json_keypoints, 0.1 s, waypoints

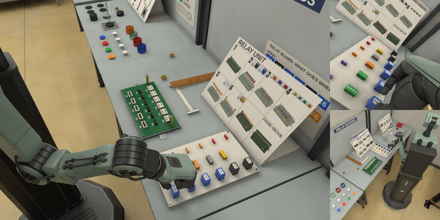R 427 355 89, 0 -1 -100, 27 96 -1, 9, tips 20 34 147, 21 73 148, 8 53 89, -13 48 78. Base. Camera 718 96 784, -56 43 -71, 61 79 -1
{"arm": {"points": [426.8, 355.2, 209.1, 422.9, 340.4, 89.2, 430.7, 368.6, 89.0], "thumb": [19.6, 34.4, 147.4], "index": [21.5, 72.7, 148.2], "middle": [7.8, 52.6, 88.9], "ring": [-13.1, 48.1, 78.5]}, "base": [0.0, 0.0, 0.000]}

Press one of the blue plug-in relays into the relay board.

{"arm": {"points": [429.5, 354.1, 184.5, 424.5, 336.9, 64.5, 433.8, 371.7, 64.5], "thumb": [19.8, 30.5, 148.7], "index": [20.0, 81.1, 150.0], "middle": [7.8, 52.6, 90.0], "ring": [-13.1, 48.1, 79.5]}}
